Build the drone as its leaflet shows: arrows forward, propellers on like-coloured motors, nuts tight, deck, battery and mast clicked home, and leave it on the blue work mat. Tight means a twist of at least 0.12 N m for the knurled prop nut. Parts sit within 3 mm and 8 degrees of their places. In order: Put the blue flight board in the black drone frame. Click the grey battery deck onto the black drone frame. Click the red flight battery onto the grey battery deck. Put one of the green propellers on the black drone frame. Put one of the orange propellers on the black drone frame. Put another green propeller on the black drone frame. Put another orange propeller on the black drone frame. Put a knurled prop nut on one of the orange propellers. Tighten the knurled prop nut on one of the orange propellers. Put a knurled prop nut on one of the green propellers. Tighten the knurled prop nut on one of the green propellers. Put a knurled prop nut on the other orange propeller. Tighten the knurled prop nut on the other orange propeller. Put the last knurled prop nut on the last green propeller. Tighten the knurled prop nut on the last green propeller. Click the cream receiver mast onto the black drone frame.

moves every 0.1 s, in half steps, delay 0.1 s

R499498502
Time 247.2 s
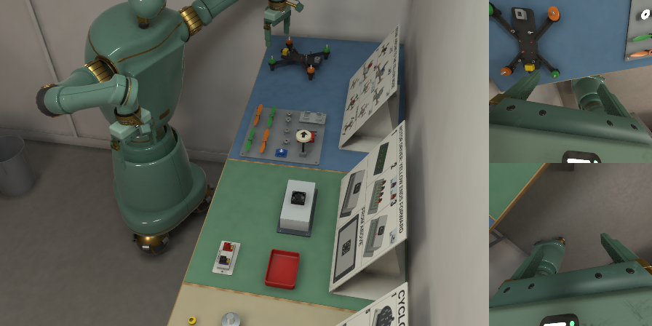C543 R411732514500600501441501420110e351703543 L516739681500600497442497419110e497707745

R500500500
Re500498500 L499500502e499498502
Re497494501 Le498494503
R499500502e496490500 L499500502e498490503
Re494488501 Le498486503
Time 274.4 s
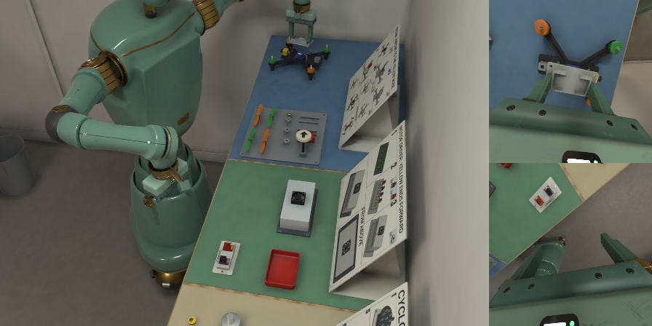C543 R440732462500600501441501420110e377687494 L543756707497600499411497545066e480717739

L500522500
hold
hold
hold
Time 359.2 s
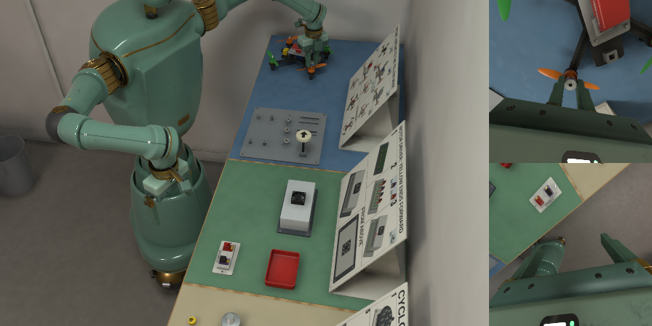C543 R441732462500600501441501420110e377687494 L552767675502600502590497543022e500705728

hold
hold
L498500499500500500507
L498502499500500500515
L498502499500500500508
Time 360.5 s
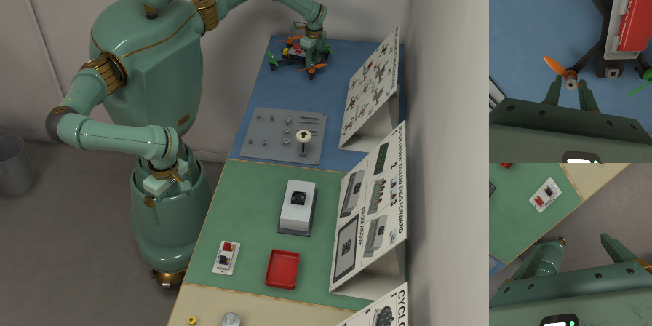C543 R441732462500600501441501420110e377687494 L554767676500600503549497587031e501704728

L498498499500394500500
L500498500500396500500
L499500502500396500500
L499500502500394500500
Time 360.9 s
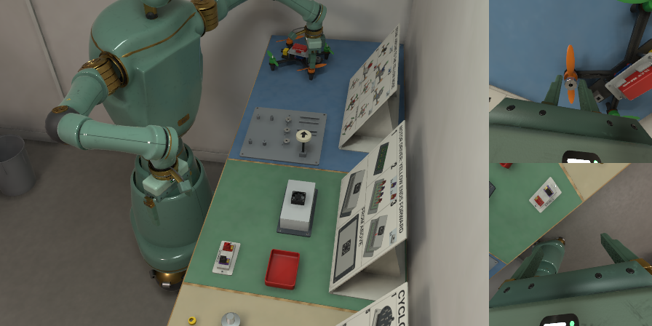C543 R441732462500600501441501420110e377687494 L554767677498600502473497596031e501704728

L499500502500394500500
L500498500500392500500
L500498500500394500500
L500500500500396500500
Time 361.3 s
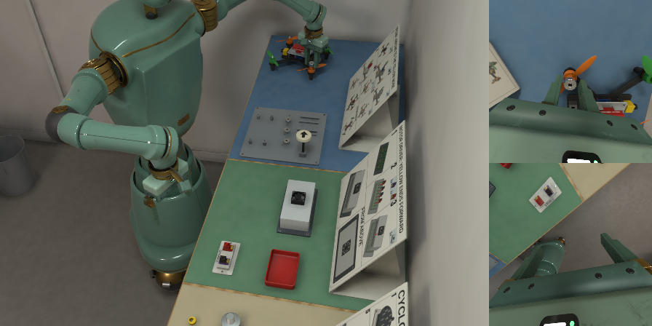C543 R441732462500600501441501420110e377687494 L553767679497600500412497548031e501704728

L500500500500394500500
L498498499500394500500
L498498499500394500500
L499500502500394500500
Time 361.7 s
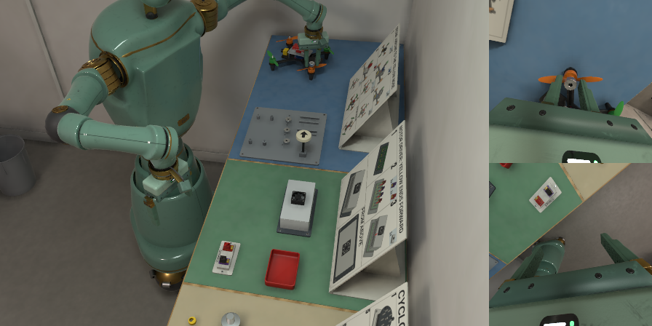C543 R441732462500600501441501420110e377687494 L551767679498600498404497471031e501704728

L499500502500396500500
L499500502500394500500
L500498500500396500500
L500498500500394500500
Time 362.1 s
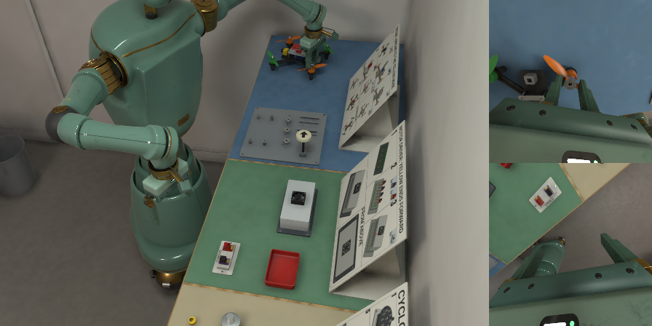C543 R441732462500600501441501420110e377687494 L550767678500600497454497411031e501703728

L498500499500396500500
L498500499500394500500
L500500500498396499500
L499500502498396499500
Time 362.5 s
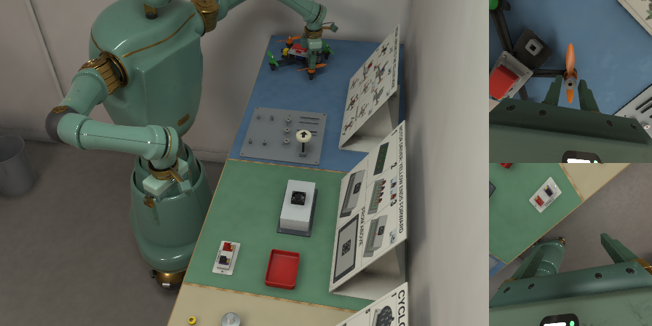C543 R441732462500600501441501420110e377687494 L549767676502600498521498402031e501703727

L499498502500394500500
L500498500500394500500
L500500500500402500500
L500498500500440500500
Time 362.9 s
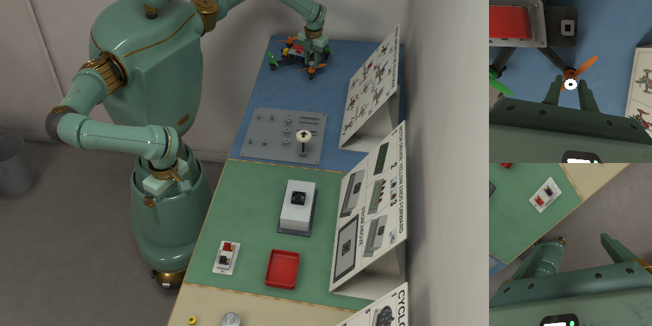C543 R441732462500600501441501420110e377687494 L550767675503600500589497454031e501703728

hold
hold
L499500502500500500497
hold
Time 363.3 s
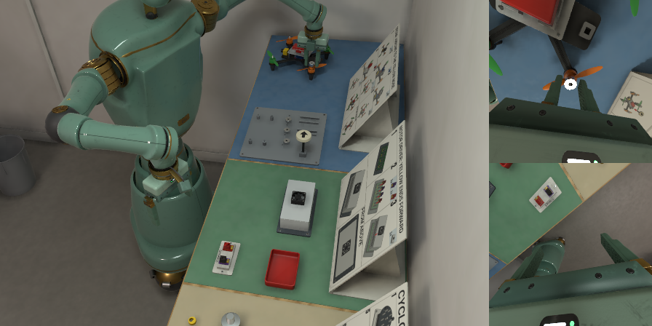C543 R441732462500600501441501420110e377687494 L551767675503600501596497471031e501703728

L500500500500500500497
hold
L500498500500500500497
Le496506502
